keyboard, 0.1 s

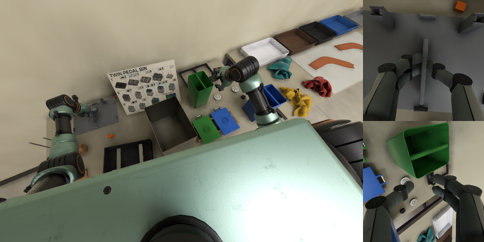R 189 511 478, -15 82 55, -22 -57 79, 32, tips 0 -25 146, 12 24 147, -12 24 146. L -573 687 372, -12 94 32, 93 0 36, 2, tips 0 11 145, 12 -8 146, -12 -8 146. Base. Camera 807, 0 91 42, 100 0 0

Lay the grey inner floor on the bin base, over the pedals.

L> r7 w1 x2
